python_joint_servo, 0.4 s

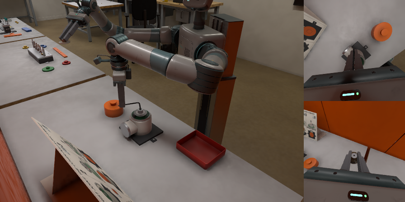R joints 83 28 -41 88 -110 79 8, 794 -101 328, 62 56 -56, 67 -74 0, 22. L joints 112 57 -96 104 -76 99 36, 567 361 153, 1 0 -100, -20 -98 0, 4. Torso joints 605. Base. Camera 666 1174 665, -23 -82 -52, -96 27 0
right.servo_j([1.456, 0.489, -0.721, 1.538, -1.913, 1.382, 0.137])
right.gripper.move(0.022)
left.servo_j([1.953, 0.996, -1.679, 1.815, -1.326, 1.721, 0.626])
left.gripper.move(0.004)
torso.move(0.605)
base.move(0.000, 0.000, 0.000)

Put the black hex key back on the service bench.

right.servo_j([1.456, 0.491, -0.720, 1.537, -1.912, 1.382, 0.135])
right.gripper.move(0.000)
left.servo_j([1.941, 0.985, -1.667, 1.820, -1.310, 1.718, 0.537])
left.gripper.move(0.000)
